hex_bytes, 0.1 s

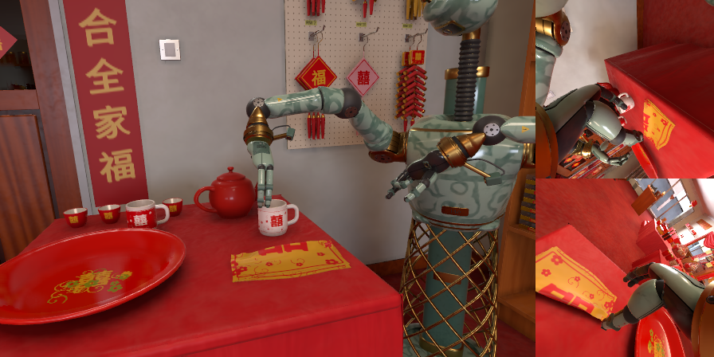R -14 187 655, -7 100 -1, 7 0 -100, 71, tips 13 -3 105, 18 81 105, 3 81 105. L 265 193 648, -73 61 -31, 27 -16 -95, 30, tips 13 -10 105, 13 -69 105, 6 -37 62. Camera 327, -1 22 98, 100 3 0

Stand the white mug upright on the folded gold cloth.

8008008008008008000008007877BF8008707BC8008787CB8008008008008008009EB800800800800800800800800800
